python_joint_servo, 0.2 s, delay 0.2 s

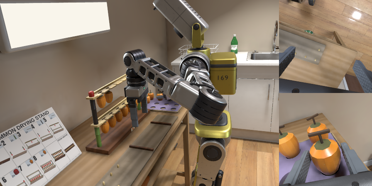R joints 23 71 -90 56 -79 -50 9, 396 -654 830, 92 -31 -24, -32 -95 0, 58. L joints 106 107 -78 134 -74 113 -151, 220 400 1132, 0 0 -100, 0 100 0, 110. Torso joints 484. Base. Camera -46 1175 1489, 30 -90 -31, -95 -29 -9
right.servo_j([0.405, 1.240, -1.564, 0.984, -1.374, -0.866, 0.155])
right.gripper.move(0.058)
left.servo_j([1.855, 1.874, -1.359, 2.336, -1.284, 1.973, -2.630])
left.gripper.move(0.110)
torso.move(0.484)
base.move(0.000, 0.000, 0.000)

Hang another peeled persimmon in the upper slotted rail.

right.gripper.move(0.052)
